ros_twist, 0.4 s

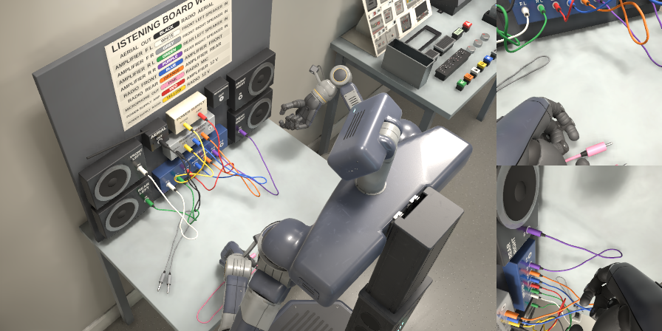R 498 -241 256, 36 93 3, -8 7 -99, 13, tips 17 27 106, 17 67 108, 6 44 74, -10 40 66, -21 39 60. L 294 104 49, -16 -50 -85, -99 5 15, 12, tips 18 -28 106, 18 -67 108, 7 -44 74, -10 -40 66, -21 -39 59. Base. Camera -272 718 1571, 42 -45 -79, -71 -70 2

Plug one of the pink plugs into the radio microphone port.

right_twist: {linear: {x: 0.001, y: 0.000, z: 0.000}, angular: {x: 0.00, y: 0.00, z: 0.00}}
right_gripper: {position: 0.013}
right_thumb: {thumb_x: 0.000, thumb_y: 0.000, thumb_z: 0.000}
right_index: {index_x: 0.000, index_y: 0.000, index_z: 0.000}
right_middle: {middle_x: 0.000, middle_y: 0.000, middle_z: 0.000}
right_ring: {ring_x: 0.000, ring_y: 0.000, ring_z: 0.000}
right_little: {little_x: 0.000, little_y: 0.000, little_z: 0.000}
left_twist: {linear: {x: 0.016, y: -0.042, z: -0.083}, angular: {x: 0.00, y: 0.01, z: 0.06}}
left_gripper: {position: 0.012}
left_thumb: {thumb_x: 0.000, thumb_y: 0.000, thumb_z: 0.000}
left_index: {index_x: 0.000, index_y: 0.000, index_z: 0.000}
left_middle: {middle_x: 0.000, middle_y: 0.000, middle_z: 0.000}
left_ring: {ring_x: 0.000, ring_y: 0.000, ring_z: 0.000}
left_little: {little_x: 0.000, little_y: 0.000, little_z: 0.000}
cmd_vel: {linear: {x: 0.000, y: 0.000}, angular: {z: 0.000}}
